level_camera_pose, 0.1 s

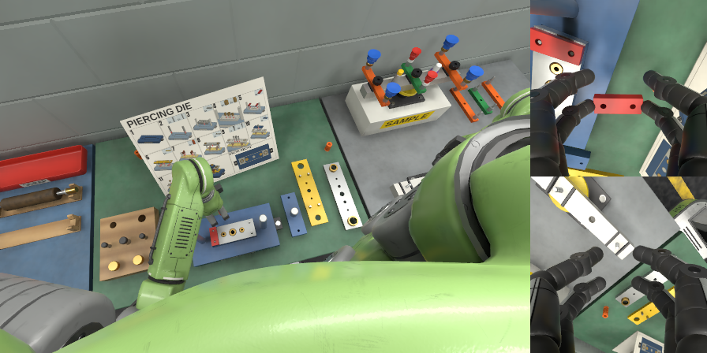R 466 604 266, 0 100 0, -49 0 -87, 29, tips 18 -23 147, 18 22 146, -18 22 146, -18 -23 147. L -159 746 207, -1 100 0, -54 -1 84, 48, tips 19 32 147, 18 -32 146, -18 -34 146, -18 34 147. Base. Head -13 67. Camera 829, 0 92 39, 100 0 0
R617651316500600500451500413029t500500500i500500500m500500500r500500500 L460686302499600500446499584048t500500500i500500500m500500500r500500500 B500500500 E500500

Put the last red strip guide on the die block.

Ri500501500m500501499 L472687297500600500460500592048m500510499r500489498
